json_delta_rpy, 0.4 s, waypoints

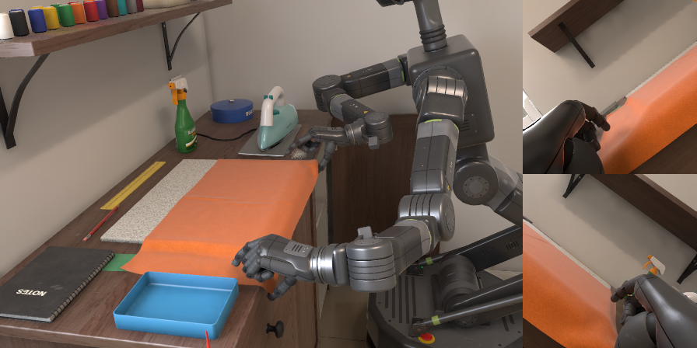R 428 188 810, 65 15 -75, 73 17 67, 56, tips 15 -2 124, 15 95 125, 6 44 74, -10 40 66, -21 39 60. L 421 732 800, 65 -12 -75, -74 13 -66, 48, tips 15 -4 124, 15 -89 125, 6 -44 74, -10 -40 66, -21 -39 60. Camera 195 1443 1301, 25 -89 -38, -97 -24 -7

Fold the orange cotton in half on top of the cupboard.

{"right": {"position": {"x": -14.3, "y": -0.5, "z": 8.5}, "rotation": {"roll": 0.0, "pitch": -0.1, "yaw": 0.0}, "grip": 0.59, "thumb": {"thumb_x": 0.0, "thumb_y": -0.3, "thumb_z": 0.0}, "index": {"index_x": 0.1, "index_y": 0.7, "index_z": 0.0}, "middle": {"middle_x": 0.0, "middle_y": 0.3, "middle_z": 0.5}, "ring": {"ring_x": -0.1, "ring_y": 0.1, "ring_z": -0.1}, "little": {"little_x": 0.3, "little_y": -0.1, "little_z": 0.1}}, "left": {"position": {"x": -6.9, "y": -3.9, "z": 15.8}, "rotation": {"roll": 0.0, "pitch": -0.1, "yaw": 0.0}, "thumb": {"thumb_x": 0.4, "thumb_y": 0.3, "thumb_z": 0.1}, "index": {"index_x": -0.3, "index_y": 0.6, "index_z": 0.5}, "middle": {"middle_x": 0.0, "middle_y": -0.3, "middle_z": 0.4}, "ring": {"ring_x": 0.0, "ring_y": 0.0, "ring_z": 0.1}, "little": {"little_x": 0.5, "little_y": -0.7, "little_z": -0.5}}}
